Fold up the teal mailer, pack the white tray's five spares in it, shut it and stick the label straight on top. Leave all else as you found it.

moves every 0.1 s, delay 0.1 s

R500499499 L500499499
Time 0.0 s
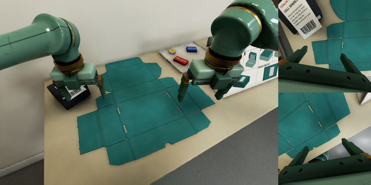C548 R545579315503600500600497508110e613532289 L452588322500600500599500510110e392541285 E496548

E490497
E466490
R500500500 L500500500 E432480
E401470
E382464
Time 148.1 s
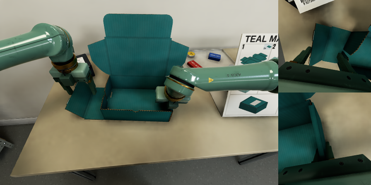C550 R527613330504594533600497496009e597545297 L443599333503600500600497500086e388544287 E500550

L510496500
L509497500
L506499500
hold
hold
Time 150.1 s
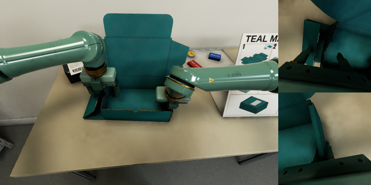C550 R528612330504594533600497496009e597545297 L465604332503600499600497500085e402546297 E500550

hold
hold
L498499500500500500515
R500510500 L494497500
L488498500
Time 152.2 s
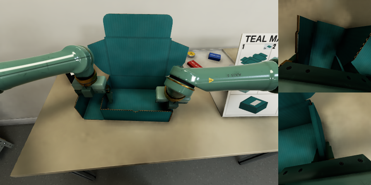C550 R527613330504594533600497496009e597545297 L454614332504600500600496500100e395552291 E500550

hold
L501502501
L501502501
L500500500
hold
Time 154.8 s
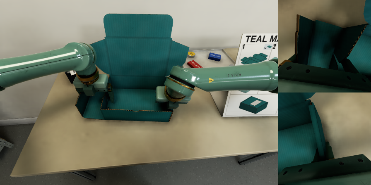C550 R528613330504594533600497496009e597545297 L456610332502600500600498500102e397549293 E500550

L507492500
L507492500
L507492499
L507493499
L507494500
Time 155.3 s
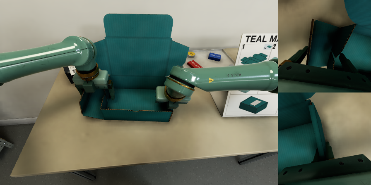C550 R528613330504594533600497496009e597545297 L457606332502600500600498500101e397547294 E500550

L506495500
L505497500
hold
hold
hold
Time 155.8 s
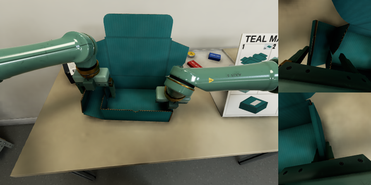C550 R528613330504594533600497496009e597545297 L459604332502600500600498500101e398546294 E500550

L505499500
L507497500
L508495500
L508495500
L509495500
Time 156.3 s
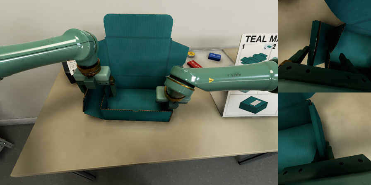C550 R528613330504594533600497496009e597545297 L460602332502600500600498500101e399544295 E500550

L510494500
L510494500
L510495500
L509495500
L509495500
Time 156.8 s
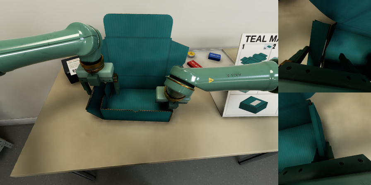C550 R527613330504594533600497496009e597545297 L464598332502600500600498500101e401542296 E500550

L506497500
L503499500
hold
hold
L504502501
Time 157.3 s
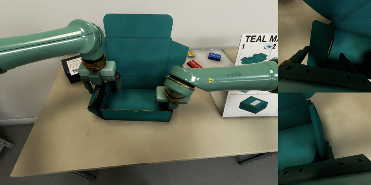C550 R527613330504594533600497496009e597545297 L466597332503600500600497500101e402541297 E500550

L508503501500501498500
L510501500500501493500
L510499500499500487500
L508497500499500484500
L507496500499500482500
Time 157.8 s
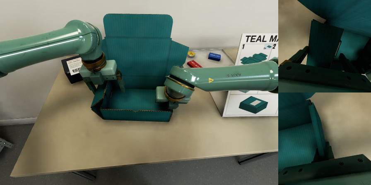C550 R527613330504594533600497496009e597545297 L470597332519598499598481499101e399545295 E500550

L506494500499500481500
L504493500500500481500
L502494500500500481500
L501495500499500482500
L500494501499500481500
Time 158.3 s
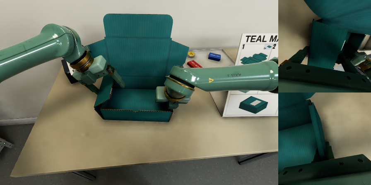C550 R528613330504594533600497496009e597545297 L472594332548587498587452499101e391552289 E500550

L498494501499500481500
L497495501499500481500
L497495501499499483500
L498497501500499489500
L500499501500500496500
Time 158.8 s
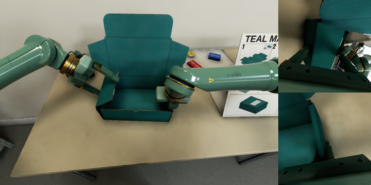C550 R528613330504594533600497496009e597545297 L471591332574567498567426500101e384560280 E500550

hold
L501501500
hold
L501501500500500500475
hold
hold
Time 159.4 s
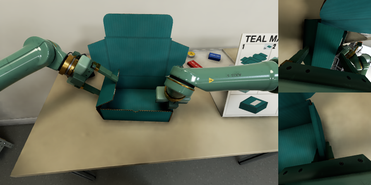C550 R527613330504594533600498496009e597545297 L471591332575566498566425500076e384561279 E500550

hold
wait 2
L498503501500500504500
L496507501500500509500
L495510501500500512500
L495510501500500513500
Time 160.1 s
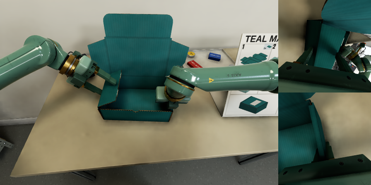C550 R527613330504594533600497496009e597545297 L470592332570571498571430500076e384560280 E500550

L497506501500500508500
hold
hold
hold
L501501500500500502473
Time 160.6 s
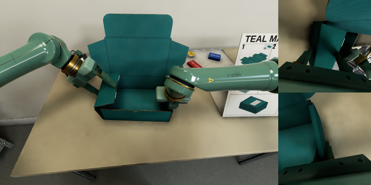C550 R527613330504594533600497496009e597545297 L469595332561579498579439500075e386557282 E500550

L501502500500500505500
L502504500500500510500
L501505501500500513500
L501504501500500509500
hold
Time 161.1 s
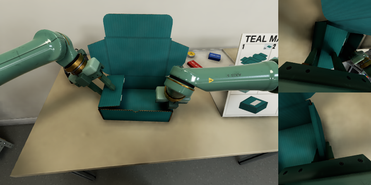C550 R527613330504594533600497496009e597545297 L469596332549587498587451500049e389554286 E500550

hold
hold
hold
L501503500502500504500
L502505500503500508500
L502505500503500509500
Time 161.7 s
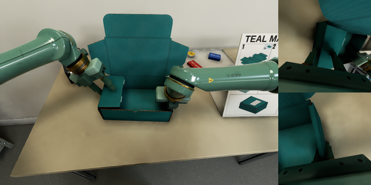C550 R527613330504594533600497496009e597545297 L469597332544590500590456499049e390553287 E500550

L501506501503500509500
L501507501503499509500
L502506501504499509500
L501506501504500508500
L500507501504500507500
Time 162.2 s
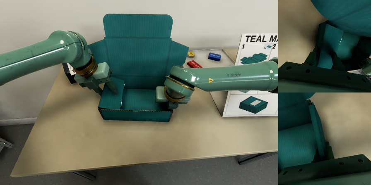C550 R527613330504594533600497496009e597545297 L469599332530595506595470498049e393551290 E500550

L500507501505499507500
L501506501505499507500
L500507501504499507500
L499507502504499506500
L499507502504499506500
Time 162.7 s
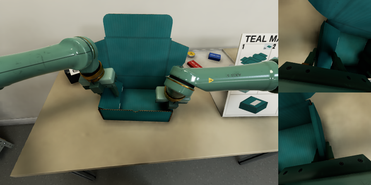C550 R527613330504594533600497496009e597545297 L469602332517598514599483497049e396550293 E500550

L498506502504499506500
L498506501504499506500
L497506501505499506500
L497506501505499505500
L497505501504499504500
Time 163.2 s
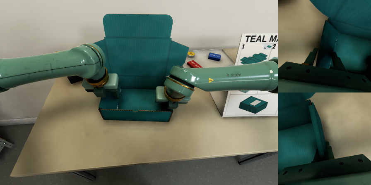C550 R527613330504594533600497496009e597545297 L468605333506597523600494498049e399550294 E500550

L496505501503499503500
L496505501504499503500
L496505501504500502500
L495505502503500501500
L494506502503500500500
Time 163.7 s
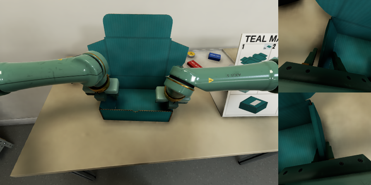C550 R527613330504594533600497496009e597545297 L467607333501595531600500499049e399550294 E500550

L494506502
L496504501501500501500
hold
hold
hold
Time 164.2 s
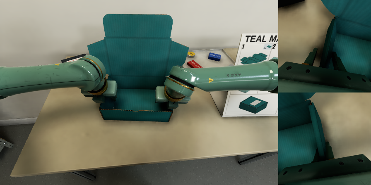C550 R527613330504594533600497496009e597545297 L465608333501594534600499499049e397552293 E500550

hold
hold
L499502501500500500467
L499503501
L497504502
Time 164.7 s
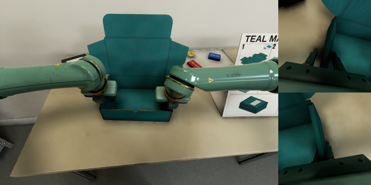C550 R527613330503594533600498497009e597545297 L465609333501594534600499499032e397552293 E500550

L496505502
L497507502
L497507502
L498506502
hold
